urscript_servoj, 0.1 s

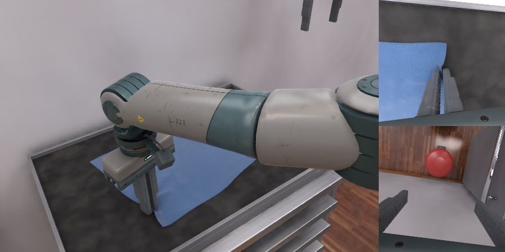R joints 101 1 -91 61 -80 95 -120, 691 61 1158, 0 0 -100, 0 100 0, 128. L joints 75 81 -82 59 95 -79 -9, 488 807 974, 7 -3 -100, -24 97 -4, 7. Torso joints 785. Camera 59 961 1468, 71 -43 -56, -55 -83 -5
servoj([1.7684, 0.0188, -1.5860, 1.0564, -1.3938, 1.6565, -2.0976]) # right
rq_move(0) # right
servoj([1.3049, 1.4071, -1.4341, 1.0294, 1.6508, -1.3859, -0.1495]) # left
rq_move(242) # left
set_torso([0.785])

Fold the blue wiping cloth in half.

servoj([1.7687, 0.0168, -1.5860, 1.0529, -1.3937, 1.6574, -2.0990]) # right
servoj([1.2955, 1.4108, -1.4343, 1.0485, 1.6616, -1.3751, -0.1363]) # left
rq_move(250) # left
